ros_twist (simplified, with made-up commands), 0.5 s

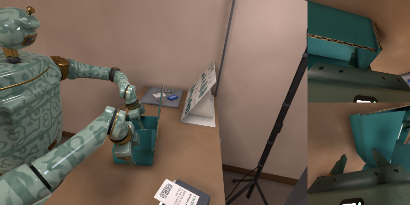R 567 -91 107, 14 42 -90, -10 91 41, 76. L 550 188 18, 33 1 -94, -3 100 0, 10. Base. Camera 694 -551 565, -10 88 -47, 99 12 0

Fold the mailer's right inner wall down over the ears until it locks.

right_twist: {linear: {x: -0.011, y: 0.091, z: -0.070}, angular: {x: -0.40, y: -0.27, z: -0.10}}
right_gripper: {position: 0.065}
left_twist: {linear: {x: 0.000, y: 0.000, z: 0.000}, angular: {x: 0.00, y: 0.00, z: 0.00}}
left_gripper: {position: 0.009}
cmd_vel: {linear: {x: 0.000, y: 0.000}, angular: {z: 0.000}}
